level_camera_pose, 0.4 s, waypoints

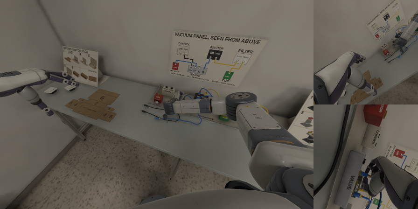R 206 549 580, 87 39 30, -32 -2 95, 5, tips 16 32 106, 18 60 108, 7 45 62, -10 44 56, -22 42 51. L -309 240 266, 16 94 31, -42 34 -84, 96, tips 15 12 123, 21 -106 124, 4 -106 125, -13 -107 122, -28 -104 102. Base. Head -13 46. Camera 617, 0 72 70, 100 0 0
R551637395587539530468498595005t500500500i500500500m500500500r500500500l500500500 L423560317516594531458534416096t500500500i500500500m500500500r500500500l500500500 B500500500 E500500

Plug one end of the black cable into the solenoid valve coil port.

R526628389572568512485499599013t501495500i499506499m499499511r500497509l501497508
